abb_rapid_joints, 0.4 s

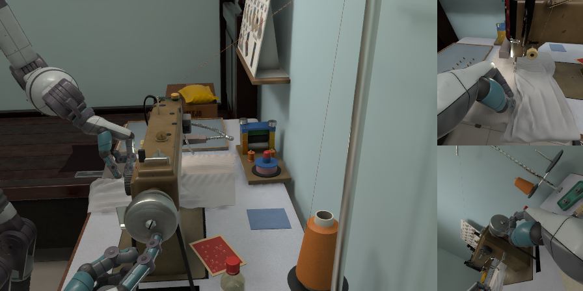R joints 22 19 38 61 101 -97 -5, 565 -465 126, -1 100 9, 100 1 2, 0, tips 44 96 117, 44 129 152, 7 50 81. L joints 11 31 -50 122 -12 -71 101, 452 8 19, 18 -46 -87, -87 -49 8, 0, tips 22 -46 153, 25 -68 154, 9 -54 91. Torso joints 557. Base. Camera 752 -983 547, -3 91 -41, 100 3 -2
T_ROB_R: MoveAbsJ [21.8,19.0,38.0,60.7,100.5,-96.5,-5.2], vmax, fine, tool0;
T_ROB_R: g_MoveTo 0.0;
T_ROB_R: Set_thumb [43.9,95.5,116.9];
T_ROB_R: Set_index [44.2,128.7,152.0];
T_ROB_R: Set_middle [7.1,50.1,80.6];
T_ROB_L: MoveAbsJ [11.5,31.0,-50.2,121.6,-12.0,-71.2,101.2], vmax, fine, tool0;
T_ROB_L: g_MoveTo 0.0;
T_ROB_L: Set_thumb [22.1,-46.3,153.0];
T_ROB_L: Set_index [24.7,-68.2,154.1];
T_ROB_L: Set_middle [8.7,-54.1,91.0];
Set_torso [557.1];
Set_base [0.0,0.0,0.0];

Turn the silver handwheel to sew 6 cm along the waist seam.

T_ROB_R: MoveAbsJ [19.5,18.8,37.3,72.7,101.3,-97.9,4.1], vmax, fine, tool0;
T_ROB_R: g_MoveTo 0.5;
T_ROB_R: Set_thumb [43.9,95.5,116.8];
T_ROB_R: Set_index [36.2,120.9,154.8];
T_ROB_R: Set_middle [7.1,50.2,80.6];
T_ROB_L: MoveAbsJ [11.3,31.1,-50.2,121.4,-11.9,-70.8,101.3], vmax, fine, tool0;
T_ROB_L: Set_thumb [21.4,-45.8,152.9];
T_ROB_L: Set_index [24.1,-70.0,154.6];
T_ROB_L: Set_middle [8.7,-54.1,91.1];
Set_base [0.3,0.1,0.1];
